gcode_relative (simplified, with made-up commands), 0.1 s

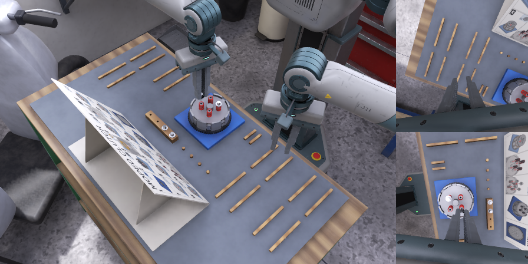R 506 8 143, 0 -1 -100, 97 -25 0, 10. L 488 288 161, 0 0 -100, 50 -87 0, 24. Camera 976 531 909, -39 -45 -81, -75 66 -1

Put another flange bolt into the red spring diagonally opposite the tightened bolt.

T1 G91 G1 X-0.3 Y0.0 Z-3.0 A0.0 B0.0 C0.0 S0.3
